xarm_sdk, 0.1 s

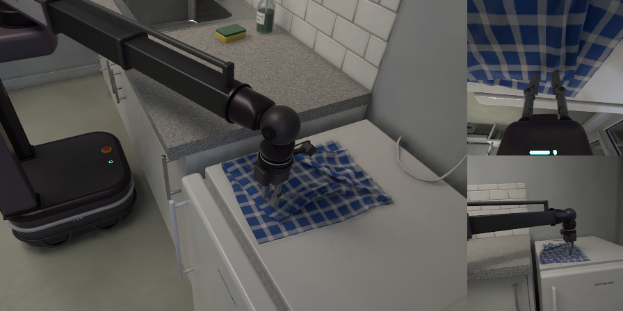R 468 -1009 878, 0 0 -100, 19 -98 0, 18. Camera 152 -1450 1473, 34 67 -66, 90 -43 3
arm.set_servo_cartesian([468.3, -1009.3, 878.1, 180.0, 0.2, 10.7])
arm.set_gripper_position(222)

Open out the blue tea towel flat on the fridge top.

arm.set_servo_cartesian([468.4, -1009.4, 862.2, 180.0, 0.2, 10.7])
